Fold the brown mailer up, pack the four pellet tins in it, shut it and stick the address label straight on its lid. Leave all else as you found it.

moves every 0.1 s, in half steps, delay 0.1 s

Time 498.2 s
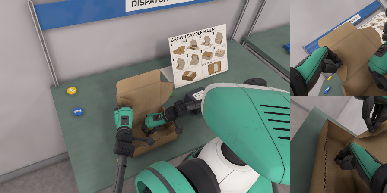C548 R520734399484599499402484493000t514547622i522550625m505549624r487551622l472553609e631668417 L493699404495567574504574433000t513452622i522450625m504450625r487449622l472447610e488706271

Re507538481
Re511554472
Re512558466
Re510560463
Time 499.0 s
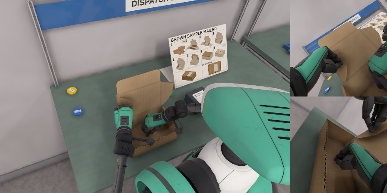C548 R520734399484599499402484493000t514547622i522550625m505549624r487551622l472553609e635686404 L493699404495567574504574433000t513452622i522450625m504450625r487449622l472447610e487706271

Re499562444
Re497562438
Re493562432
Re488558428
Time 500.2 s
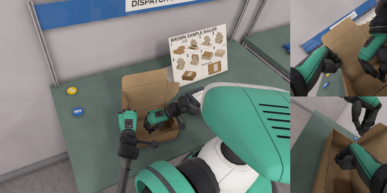C548 R524725399485599498401485492000t514547622i523550626m505550625r487551622l472553609e634702387 L499702398497575566504567425000t513452622i522450625m504450625r487449622l472447610e488705267

R533452515499498508500 L525512482483506500500
R533452515499496508500 L525512482483504500500
R535456516498496510500 L524514484483504500500
R537466519497498512500e544482492 L519512490485506500500
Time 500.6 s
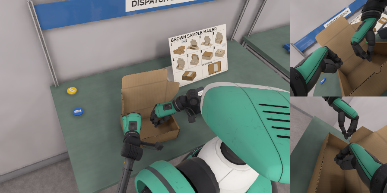C548 R530715403479598497403478490000t514547622i523550626m505550625r487551622l472553609e641697389 L504705394499582557502557418000t513452622i522450625m504450625r487449622l472447610e485704267

R542480523497498514500 L513514499487506499500
R543486526499498514500 L512516503489506500500
R543488528499498514500 L511516504489504500500
R543488526499498514500 L511516504487504499500
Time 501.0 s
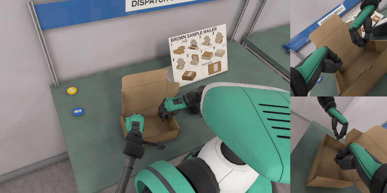C548 R539711407468595496406468489000t514547622i523550626m505550625r487551622l472553609e652693385 L507708393501587550498550413000t513452622i522450625m504450625r487449622l472447610e483703270

R543488526498498516500 L514516503487506499500
R544488524498498516500 L514516503489506500500
R544488524497498514500 L512516503489504500500
R543488526497498514500 L511514504489504500500
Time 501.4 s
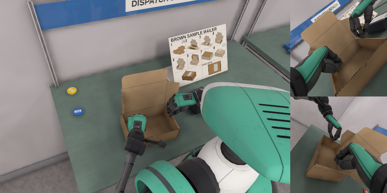C548 R548709412458591494410458488000t514547622i523550626m505550625r487551622l472553609e660690379 L510712394502591542495543410000t513452622i522450625m504450625r487449622l472447610e482704274

R541486527499498514500 L513514505488506502500
R533490537498498516500 L513520505487506501500
R524492546495496517500 L512524507487504501500
R519494555495494517500 L514526508489504500500
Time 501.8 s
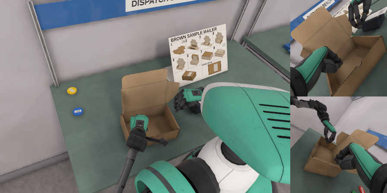C548 R554706420447585492416447487000t514547622i523550626m505550625r487551622l472553609e660692374 L512716395503594534492534406000t513452622i522450625m504450625r487449622l472447610e481704279

R519494555497494518500 L514526508489504500500
R519494555497496518500 L514526508487506501500
R519494555497496518500 L512526507487506501500
R519494555496494520500 L514526508488504502500
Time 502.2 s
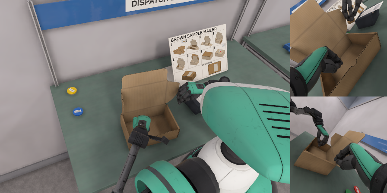C548 R558704431437577488425436486000t514547622i523550626m505550625r487551622l472553609e654696377 L515722396503597526488526404000t513452622i522450625m504450625r487449622l472447610e482705284

R515494553497494518500 L512528507488504502500
R495496550497498512500 L510528506491504501500
R471498545 L509528506491504501500
R459498542499500502500 L507528505491504501500
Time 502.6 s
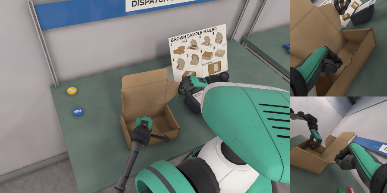C548 R557703441430570485432429485000t514547622i523550626m505550625r487551622l472553609e647698384 L518728397503598518485519403000t513452622i522450625m504450625r487449622l472447610e483706288

R458498541499500502500 L507528505493504501500
R459498542 L507528503493502501500
R463498539499502502500 L507526503493502501500
R477498525501502503500 L506514502496502500500
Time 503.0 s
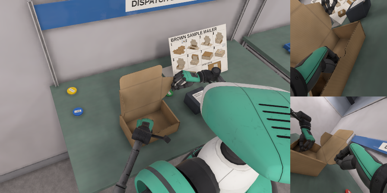C548 R549703450429569484433428486000t514547622i523550626m505550625r487551622l472553609e637697392 L519734398502599513483513402000t513452622i522450625m504450625r487449622l472447610e484707290

R490500509
L501500498t505481490i498515493m501507496
Lt505480490
Lt504487494i499512495m500505497
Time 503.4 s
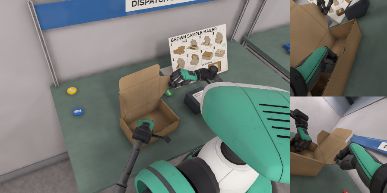C548 R548703451429568485433427485000t514547622i523550626m505550625r487551622l472553609e636697393 L519734398502599512482512402000t512453622i518448626m505450625r487449622l472447610e484707291

Lt504491496i502511496m500504498
L500504500t504492497i502510496
L500510500
L501516498t503491496i499510496
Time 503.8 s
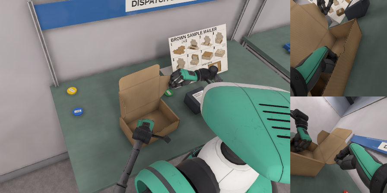C548 R548703451429568485433427485000t514547622i523550626m505550625r487551622l472553609e636697393 L519734398502599513482513402000t513454622i521449626m504450625r487449622l472447610e484707291

L501520498t504487495i499511496m500504498
L501524498t504484493i499513495m500505498
L501526498t504481491i499514494m501506497
Lt505479489i499515493m501506497
